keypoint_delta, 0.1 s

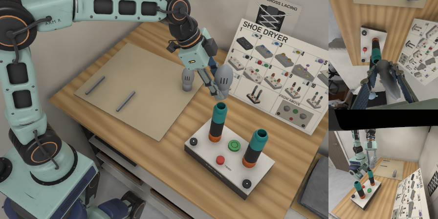R 140 647 552, 48 86 -15, 30 0 95, 42. Base. Camera 1746, -3 81 59, 100 4 0

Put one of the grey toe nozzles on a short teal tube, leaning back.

R534501477490500495500500468 B500500500
